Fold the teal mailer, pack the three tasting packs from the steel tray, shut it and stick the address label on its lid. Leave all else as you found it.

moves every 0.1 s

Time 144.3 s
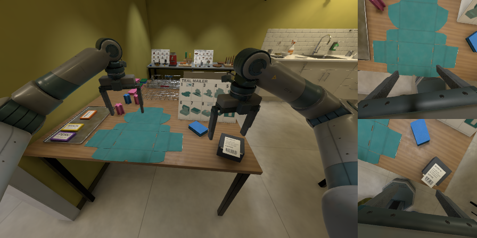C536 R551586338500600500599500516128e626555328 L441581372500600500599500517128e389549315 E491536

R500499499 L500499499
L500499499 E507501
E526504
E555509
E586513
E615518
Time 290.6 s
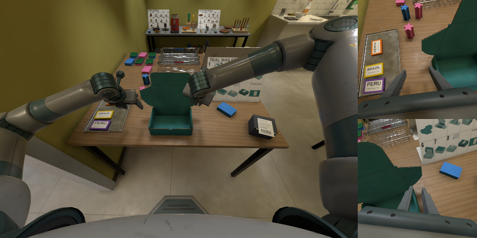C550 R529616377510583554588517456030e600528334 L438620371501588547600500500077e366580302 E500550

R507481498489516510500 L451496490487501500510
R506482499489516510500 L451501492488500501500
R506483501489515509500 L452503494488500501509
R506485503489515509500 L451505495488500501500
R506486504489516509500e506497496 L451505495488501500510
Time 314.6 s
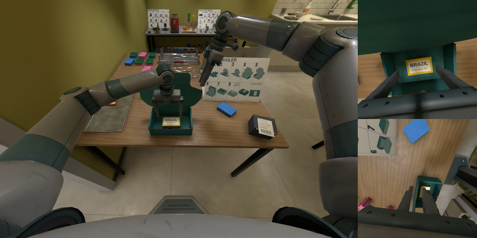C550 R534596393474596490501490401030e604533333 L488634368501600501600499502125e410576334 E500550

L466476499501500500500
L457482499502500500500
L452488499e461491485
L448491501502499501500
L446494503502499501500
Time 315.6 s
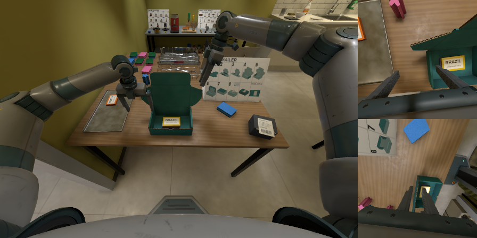C550 R534596393475596490501490401030e604533333 L445625371500600509600499503121e377570316 E500550

L442499507504499501495
L443500508504499501500
L445501509504499501495
L446501513504499500500
L449500519504499500495
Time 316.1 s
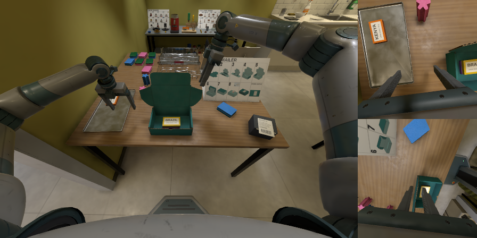C550 R534596393475596490501490401030e604533333 L420626376500599514600500504111e363568303 E500550

L452501525505499501500
L455502531505499501495
L458502536506499501500e500498501
L459502537506498501500
R501499499 L460501536506498501500
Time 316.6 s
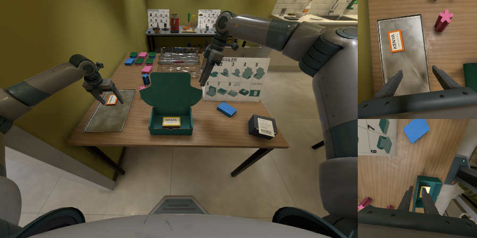C550 R534596393475596490501490401030e604533333 L400627389499598521600500506101e360567300 E500550

L461503534506499501500
L463506535506499501500
L467510536505499501503
L473513537505499501500
L479514536505499501496
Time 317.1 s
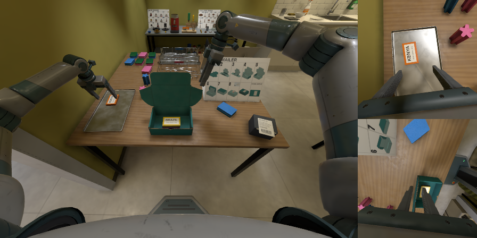C550 R534596393475596490501490401030e605533333 L384631405498596528600500507104e364569304 E500550

L482515535505499501500
L486515532505499501500
L490516528504499501500
L493516523503499501500
L496517518503499501500
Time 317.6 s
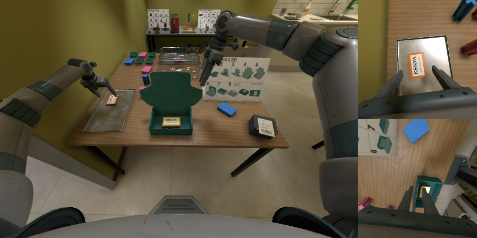C550 R534596393475596490501490401030e604533333 L377638419498594533600500509100e372572311 E500550

L498514512
L500509505
hold
L501499499
hold
